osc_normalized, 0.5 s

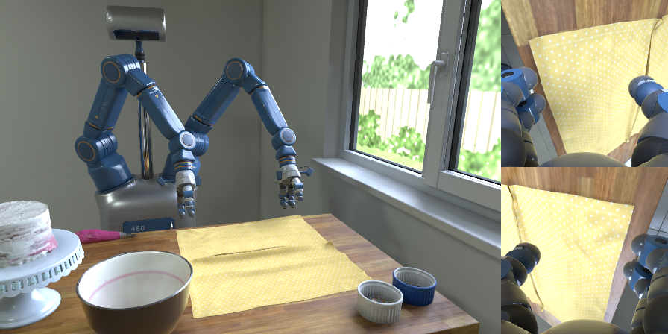R 377 125 82, 52 1 -85, -85 -1 -52, 82, tips 0 -53 116, 16 51 118, -15 52 118. L 375 484 82, 52 0 -85, 85 0 52, 82, tips 0 53 116, 15 -52 118, -15 -52 118. Camera 1453 34 469, -94 26 -23, 26 96 1

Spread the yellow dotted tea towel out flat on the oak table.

[-0.232, 0.005, -0.270, 0.003, -0.241, -0.011, -0.43, 0.000, 0.000, 0.000, 0.000, 0.000, 0.000, 0.000, 0.000, 0.000, -0.242, -0.005, -0.263, 0.005, -0.246, 0.011, -0.43, 0.000, 0.000, 0.000, 0.000, 0.000, 0.000, 0.000, 0.000, 0.000]
